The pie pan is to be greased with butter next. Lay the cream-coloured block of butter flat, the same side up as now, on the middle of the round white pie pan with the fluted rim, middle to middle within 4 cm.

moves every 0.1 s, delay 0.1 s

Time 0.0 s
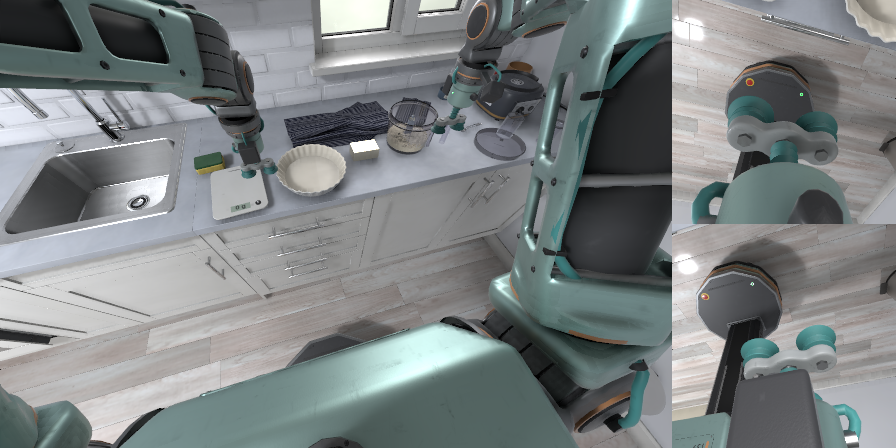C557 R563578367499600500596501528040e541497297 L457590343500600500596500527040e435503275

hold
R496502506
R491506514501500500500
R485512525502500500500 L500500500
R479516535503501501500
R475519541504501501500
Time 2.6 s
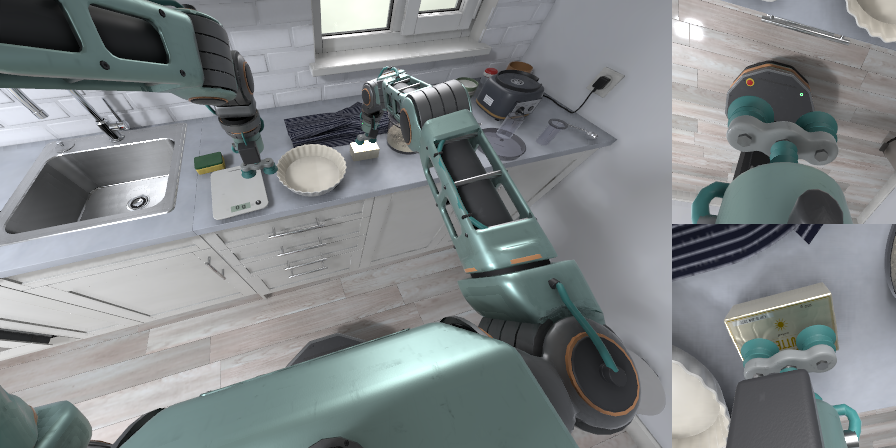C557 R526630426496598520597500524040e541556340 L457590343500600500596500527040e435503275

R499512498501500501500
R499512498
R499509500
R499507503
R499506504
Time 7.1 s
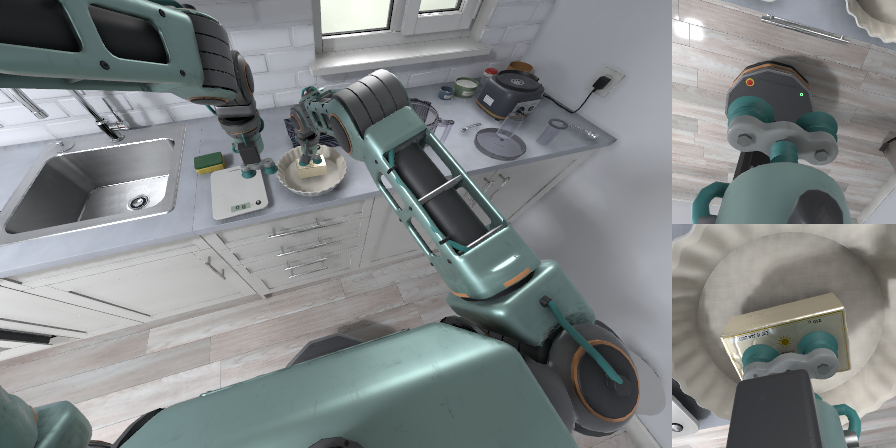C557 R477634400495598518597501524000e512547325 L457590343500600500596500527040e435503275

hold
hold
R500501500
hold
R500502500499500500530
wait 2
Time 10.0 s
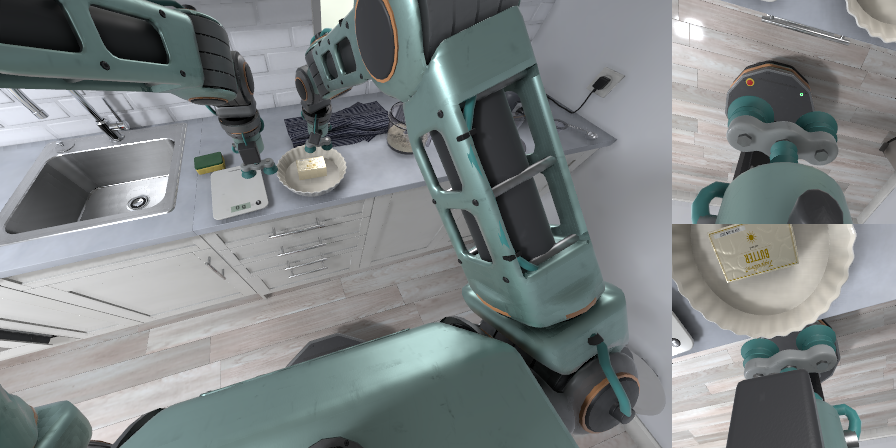C557 R487604382495598518597500524040e518515308 L457590343500600500596500527040e435503275

hold
hold
hold
hold
hold
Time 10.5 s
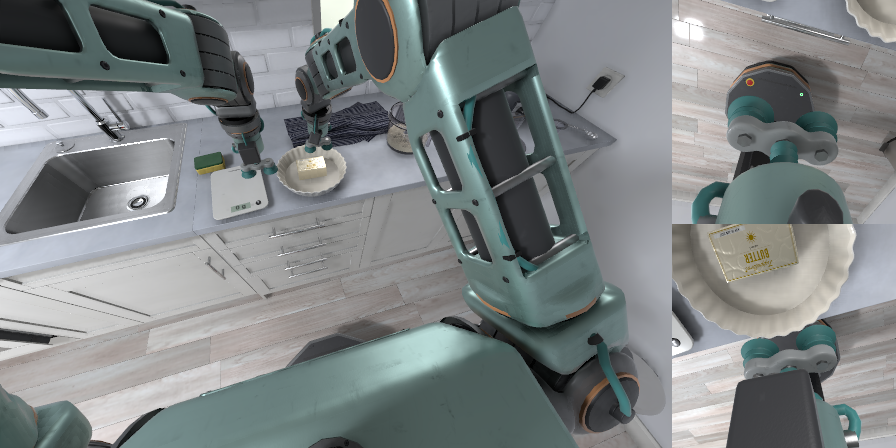C557 R487604382495598518597500524040e518515308 L457590343500600500596500527040e435503275

hold
hold
hold
hold
hold
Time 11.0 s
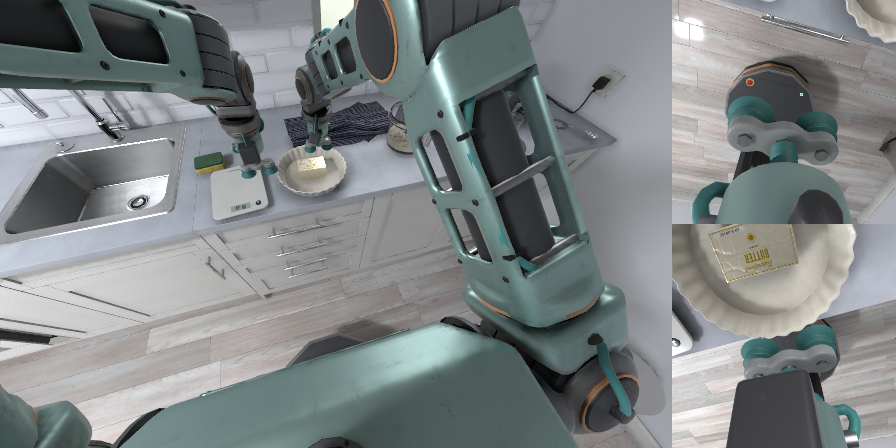C557 R487604382495598518597500524040e518515308 L457590343500600500596500527040e435503275

done
